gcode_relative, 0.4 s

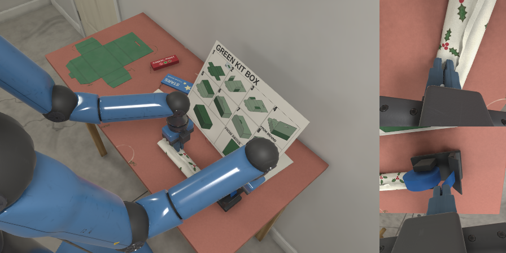R 489 -255 137, 0 21 -98, 2 -98 -21, 2. L 474 -3 30, -2 0 -100, -100 -2 2, 6. Camera 164 -470 919, 36 46 -81, 79 -61 0

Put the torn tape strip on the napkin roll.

T1 G91 G1 X-1.6 Y4.9 Z16.8 A0.0 B0.0 C0.0 S3.2
T2 G91 G1 X0.0 Y0.0 Z0.0 A0.0 B0.0 C0.0 S8.0
